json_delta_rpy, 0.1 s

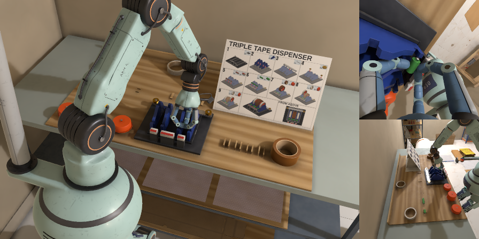R 295 -192 92, -42 -2 -91, -90 -5 42, 11, tips 0 -29 133, 6 1 133, -6 1 133. Base. Camera -612 -445 1035, 69 21 -69, 32 -95 3

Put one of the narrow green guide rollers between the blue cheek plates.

{"arm": {"position": {"x": -0.3, "y": 0.4, "z": -1.0}, "grip": 0.00}}
